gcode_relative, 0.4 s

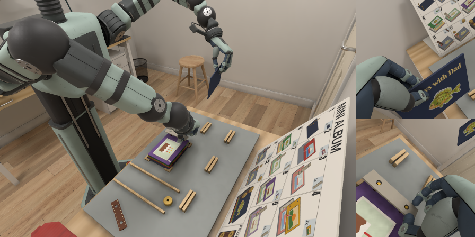R 493 -28 50, -16 -1 -99, 17 98 -4, 8, tips 14 24 91, 16 52 92, 5 38 54, -8 36 48. L 535 207 192, -7 -42 -91, -99 16 0, 0, tips 13 -35 104, 17 -46 106, 4 -45 105, -10 -43 102. Base. Camera 709 -464 534, -37 68 -63, 91 42 -8

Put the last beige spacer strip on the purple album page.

T1 G91 G1 X0.1 Y0.6 Z-1.8 A0.0 B0.9 C0.0 S0.0
